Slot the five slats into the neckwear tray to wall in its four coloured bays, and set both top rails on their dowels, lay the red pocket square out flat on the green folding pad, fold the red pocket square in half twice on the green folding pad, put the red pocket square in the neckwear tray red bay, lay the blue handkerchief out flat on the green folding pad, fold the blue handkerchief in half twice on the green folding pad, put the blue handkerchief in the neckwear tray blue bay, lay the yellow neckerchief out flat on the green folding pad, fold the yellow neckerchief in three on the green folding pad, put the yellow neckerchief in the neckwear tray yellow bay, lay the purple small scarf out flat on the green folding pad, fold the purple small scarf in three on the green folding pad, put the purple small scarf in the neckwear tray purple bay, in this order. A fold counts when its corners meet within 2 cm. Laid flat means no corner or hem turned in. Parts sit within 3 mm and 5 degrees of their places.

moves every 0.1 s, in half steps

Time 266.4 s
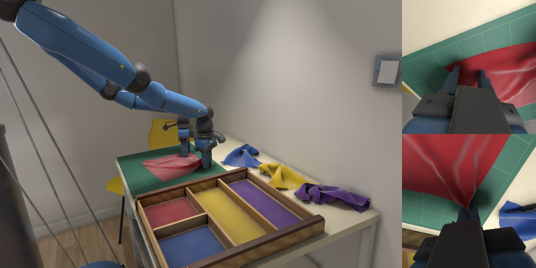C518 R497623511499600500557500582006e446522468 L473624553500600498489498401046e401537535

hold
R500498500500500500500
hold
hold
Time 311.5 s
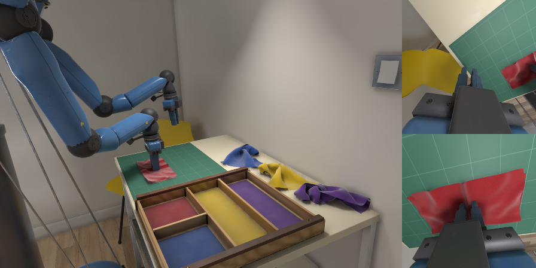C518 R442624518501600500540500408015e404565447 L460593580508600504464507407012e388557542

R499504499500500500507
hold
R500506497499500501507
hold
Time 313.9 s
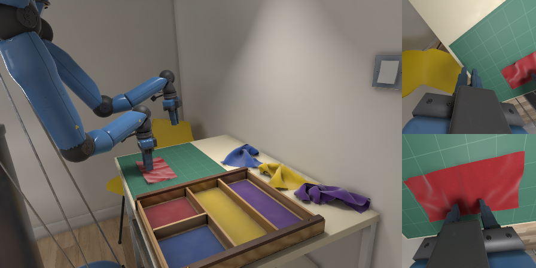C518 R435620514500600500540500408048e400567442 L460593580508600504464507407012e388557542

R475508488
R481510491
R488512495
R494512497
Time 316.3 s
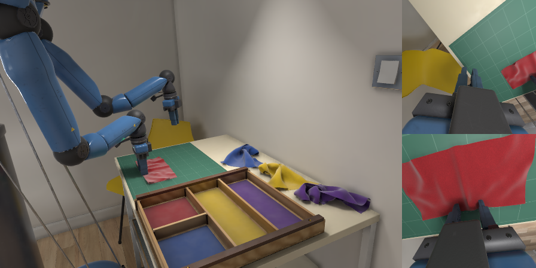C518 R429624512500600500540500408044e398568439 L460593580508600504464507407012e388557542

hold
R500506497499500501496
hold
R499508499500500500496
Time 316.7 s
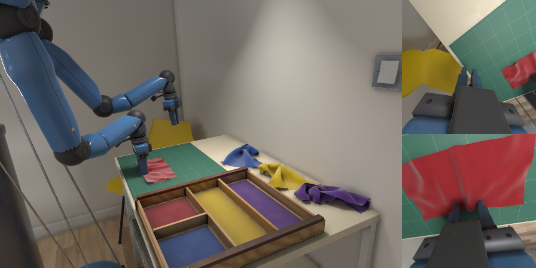C518 R429624512500600500540500408037e398568439 L461593580508600504464507407012e388557542

hold
R500506497499500501495
hold
R499506499500500500496
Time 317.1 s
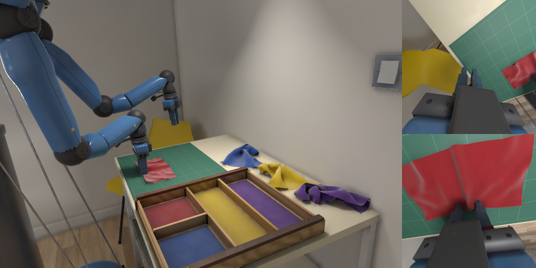C518 R429624512500600500540500408029e398568439 L461593580508600504464507407012e388557542

R499508499
R500508497499500501495
R500506497
R499506499499500501495
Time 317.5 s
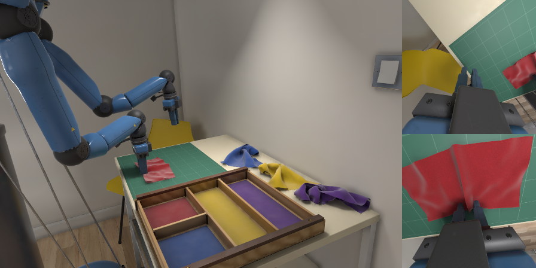C518 R429624512500600500540500408020e398568439 L460593580508600504464507407012e388557542

hold
R500508497500500500496
hold
R500506497497500500495
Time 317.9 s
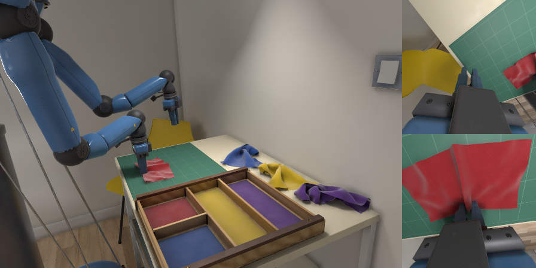C518 R429624512500600500540500408013e398568439 L460593580508600504464507407012e388557542

hold
R499508499500500500496
hold
R500506497499500501497
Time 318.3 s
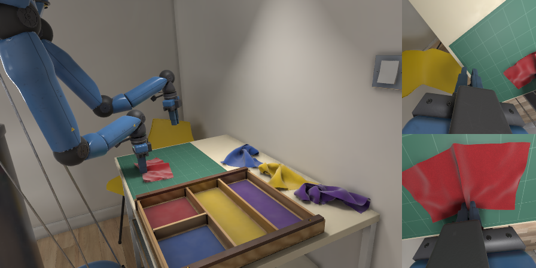C518 R429624512501600500540500408003e398568439 L461593580508600504464507407012e388557542

hold
hold
R499508499
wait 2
R500506497
hold
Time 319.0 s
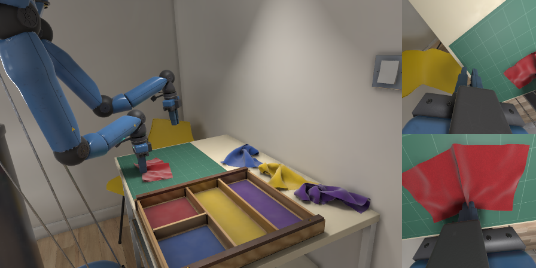C518 R429624512500600500540500408003e398568439 L461593580508600504464507407012e388557542

hold
hold
R499508499
hold
hold
R500506497
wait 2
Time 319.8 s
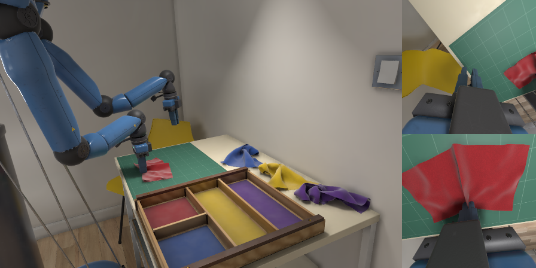C518 R429624512500600500540500408003e398568439 L461593580508600504464507407012e388557542

R499508499
hold
hold
R500506497
hold
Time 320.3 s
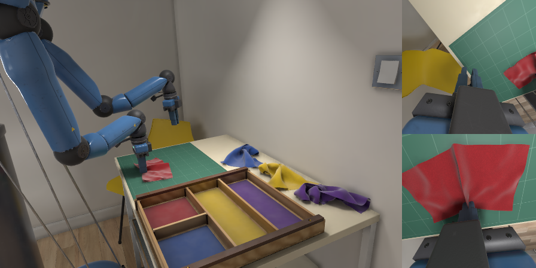C518 R429624512500600500540500408003e398568439 L461593580508600504464507407012e388557542

hold
R499508499
hold
hold
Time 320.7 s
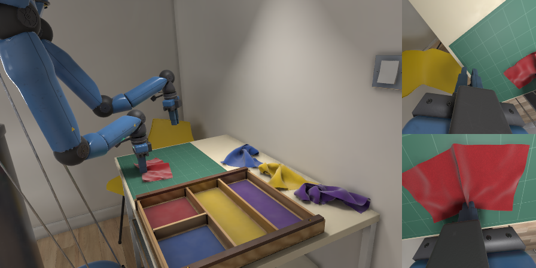C518 R429624512500600500540500408003e398568439 L461593580508600504464507407012e388557542

R500506497
hold
hold
R499508499
hold
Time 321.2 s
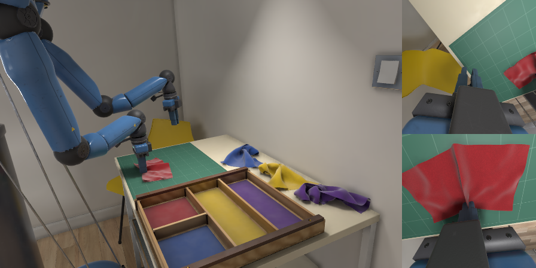C518 R429624512500600500540500408003e398568439 L460593580508600504464507407012e388557542

hold
R500506497
hold
hold
R499508499
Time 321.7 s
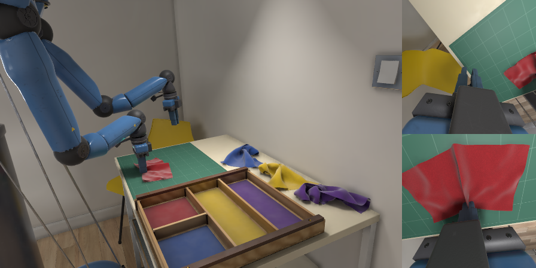C518 R429624512500600500540500408003e398568439 L460593580508600504464507407012e388557542

hold
hold
R500506497
hold
hold
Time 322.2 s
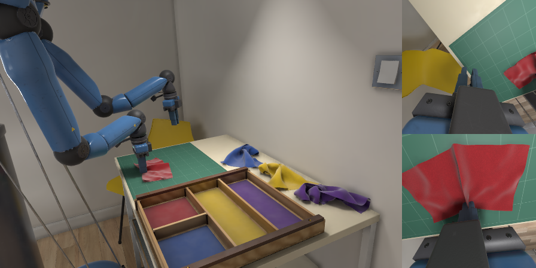C518 R429624512500600500540500408003e398568439 L461593580508600504464507407012e388557542

R499508499
hold
hold
R500506497
hold
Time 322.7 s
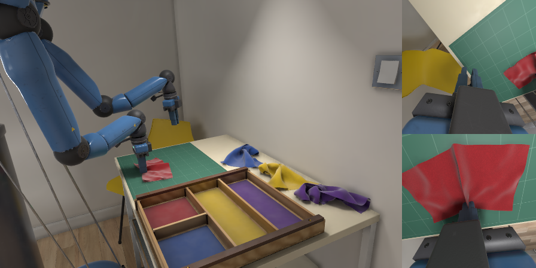C518 R429624512500600500540500408003e398568439 L461593580508600504464507407012e388557542

hold
R499508499
hold
hold
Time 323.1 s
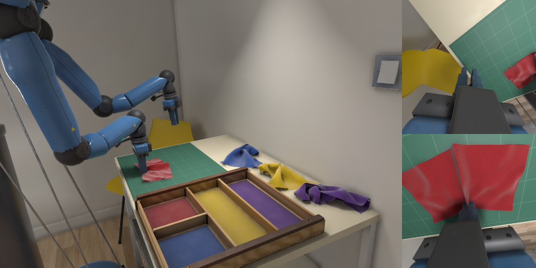C518 R429624512500600500540500408003e398568439 L461593580508600504464507407012e388557542

R500506497
hold
hold
R499508499
hold
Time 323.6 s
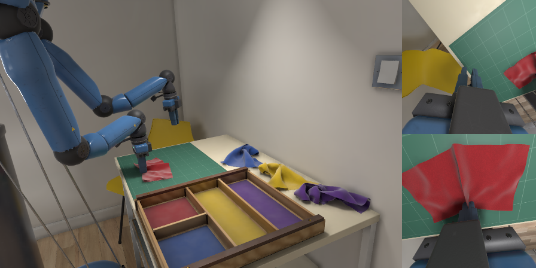C518 R429624512500600500540500408003e398568439 L460593580508600504464507407012e388557542

hold
R500506497
hold
hold
R499508499
